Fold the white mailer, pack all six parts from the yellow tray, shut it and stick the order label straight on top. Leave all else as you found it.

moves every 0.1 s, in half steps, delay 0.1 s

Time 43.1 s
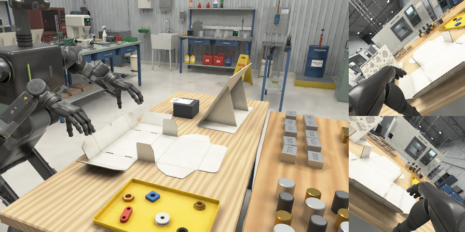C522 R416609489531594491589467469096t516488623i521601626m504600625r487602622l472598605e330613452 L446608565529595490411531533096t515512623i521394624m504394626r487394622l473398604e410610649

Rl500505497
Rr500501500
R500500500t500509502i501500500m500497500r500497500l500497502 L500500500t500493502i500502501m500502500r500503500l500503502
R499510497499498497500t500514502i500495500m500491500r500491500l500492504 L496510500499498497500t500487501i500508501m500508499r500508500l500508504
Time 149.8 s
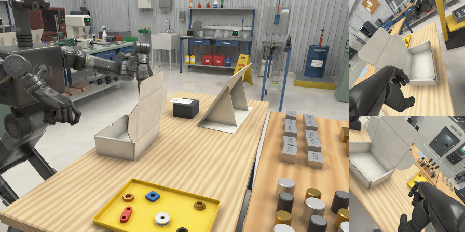C522 R408589455501600503599500488032t516515608i516580609m506544574r490540566l479539559e311560429 L461589556501600502475498597043t514482624i521425625m504424625r488424621l473422609e432580641

R448490399500542500500 L475436529500482500500
R448490399500544500500 L470428526500482500500
R449488401499544502500 L467426522500482500500
R449488401499544502500 L468426520500484500500
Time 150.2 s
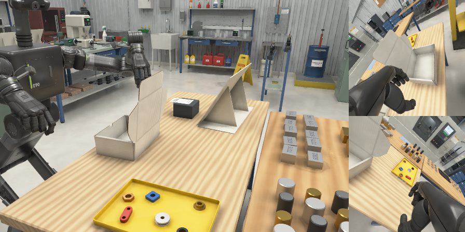C522 R400588435501600503591500460032t516515608i516580609m506544574r490540566l479539559e300558431 L455576561501600502463498593050t514486624i521421625m504421625r488420621l473418609e433574643

R447488400497542501500 L471428520500484500500
R447488400498542499500 L475434517500484500500
R445488396498542499500 L483456513
R447488400500542500500
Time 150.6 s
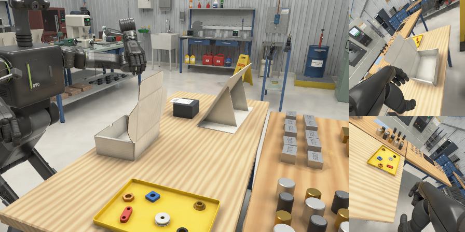C522 R391586414502600502576500435032t516515608i516580609m506544574r490540566l479539559e294557432 L451564563501600502454499589050t514486624i521421625m504421625r488420621l473418609e434567643

R448488399499544502500
R453488409499540502500
R470492443497526501500
R487496480
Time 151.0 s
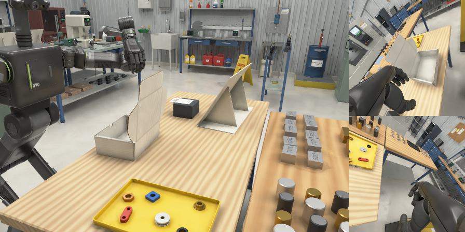C522 R383584395502600502558500418032t516515608i516580609m506544574r490540566l479539559e292557432 L450564563501600502454498589050t514486624i521421625m504421625r488420621l473418609e434567643

hold
hold
L501498503
hold
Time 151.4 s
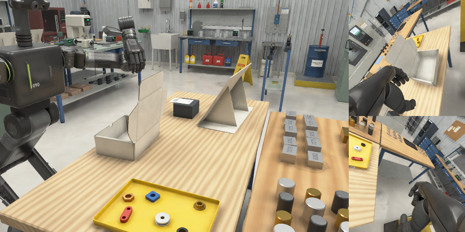C522 R383584395502600501557500418032t516515608i516580609m506544574r490540566l479539559e292557432 L451564563501600502454498589050t514486624i521421625m504421625r488420621l473418609e434567643

hold
R502496504 L502498504
hold
R502496504
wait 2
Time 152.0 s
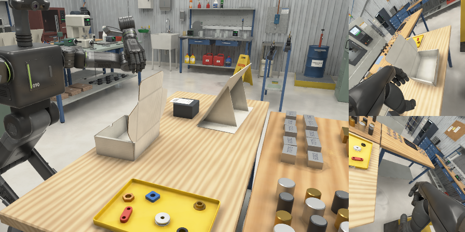C522 R383584395502600501557500418032t516515608i516580609m506544574r490540566l479539559e293557432 L451563564501600502454498589050t514486624i521421625m504421625r488420621l473418609e434567643

B500499501
B500495507
B500488518
B501479531
B501469544
